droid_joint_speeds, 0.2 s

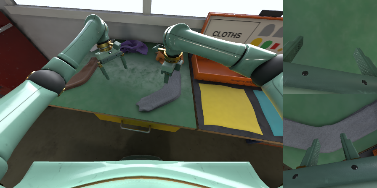R joints 88 28 -81 93 116 -120 44, 529 -139 880, 2 -9 -100, 87 -48 7, 44. L joints 75 15 -46 59 129 -144 -44, 572 134 878, -30 -26 -92, -68 73 2, 109. Torso joints 259. Base. Head 0 57. Camera 170 0 1280, 54 0 -84, 0 -100 0

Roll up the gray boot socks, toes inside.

[0.01, -0.11, -0.12, 0.27, 0.02, -0.15, -0.19, 0.60, 0.08, -0.12, 0.08, -0.40, 0.01, -0.11, -0.36, 0.01, 0.000, 0.000, 0.000, 0.00, 0.00, 0.00]
